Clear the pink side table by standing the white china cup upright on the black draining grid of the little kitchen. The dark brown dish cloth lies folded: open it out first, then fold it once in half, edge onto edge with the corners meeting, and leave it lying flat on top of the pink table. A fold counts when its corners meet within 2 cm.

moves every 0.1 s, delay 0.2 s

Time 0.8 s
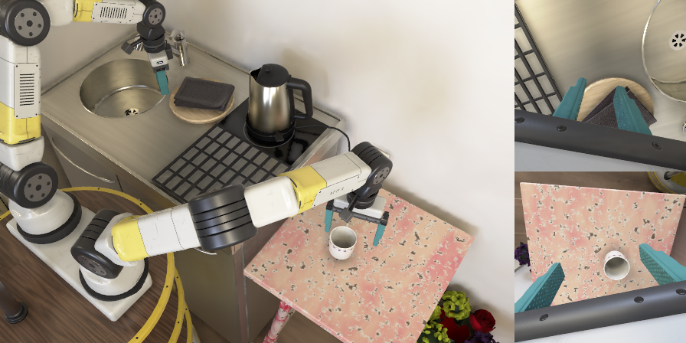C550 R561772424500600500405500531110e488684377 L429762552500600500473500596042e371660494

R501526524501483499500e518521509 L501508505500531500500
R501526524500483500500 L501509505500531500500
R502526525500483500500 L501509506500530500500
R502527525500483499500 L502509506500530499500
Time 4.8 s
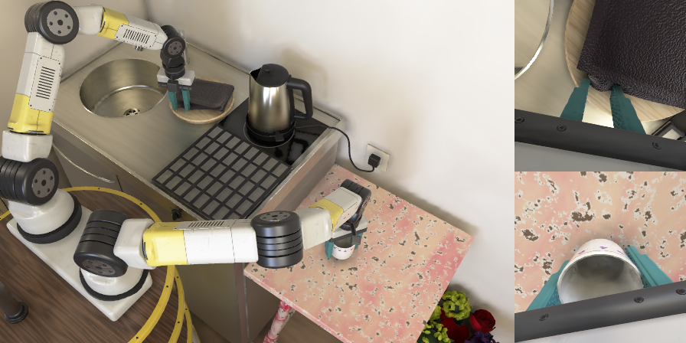C550 R565836450500600500406500466076e512726393 L438795565500600501598500481023e375682521

hold
hold
L498500500499500500494
L498500500499500500494
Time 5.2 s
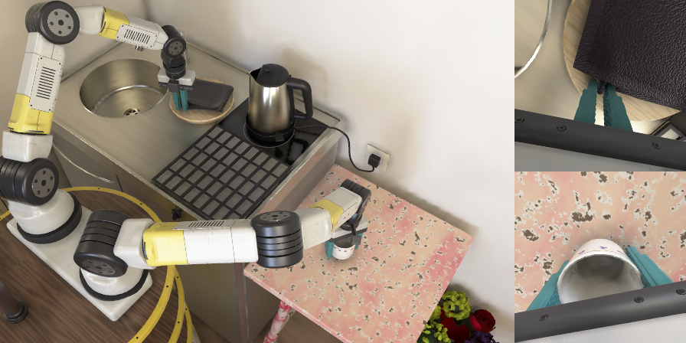C550 R565836451500600500406500466076e512726393 L438795564500600501598500481012e375682521

hold
hold
hold
L499500500500500500490
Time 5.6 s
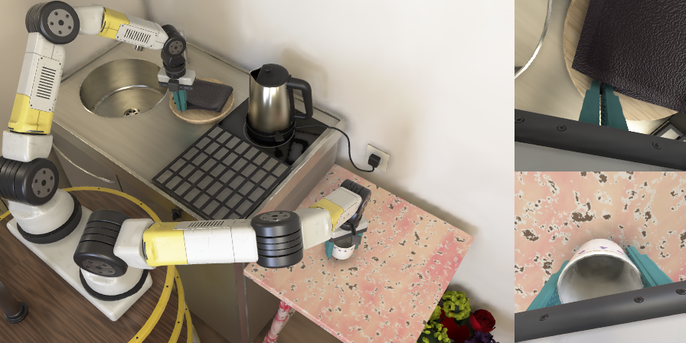C550 R565836450500600500406500466076e512726393 L438795565500600500598500481005e375682522

hold
hold
hold
hold
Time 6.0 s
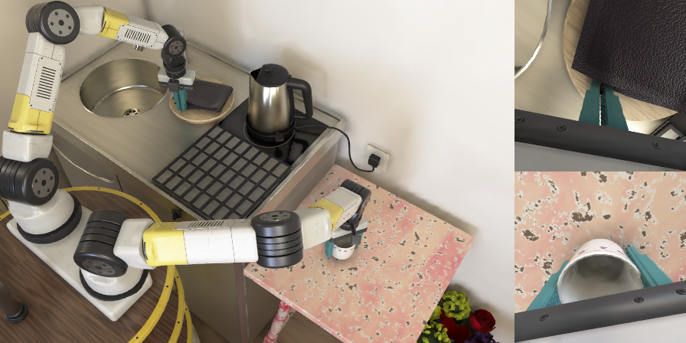C550 R565836450500600500406500466076e512726393 L438795565500600500598500481005e375682522

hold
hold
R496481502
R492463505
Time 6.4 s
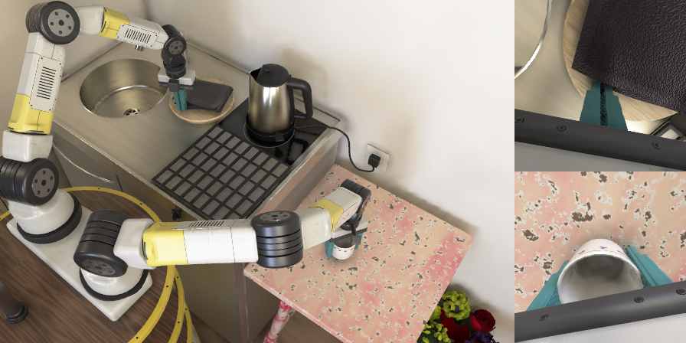C550 R565836451500600500406500466076e512726393 L438795565500600500598500481004e375682522

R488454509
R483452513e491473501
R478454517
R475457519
